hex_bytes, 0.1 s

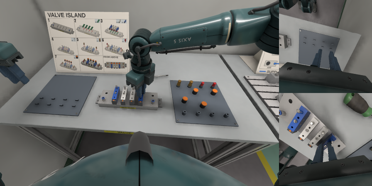R 6 364 330, 0 100 -1, 61 0 79, 15. L -410 272 307, 0 100 0, -100 0 7, 24. Base. Head 0 48. Camera 427, 0 74 67, 100 0 0

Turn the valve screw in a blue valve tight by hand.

7FE803809805813551DCB800800800800800800C7D800800800800800
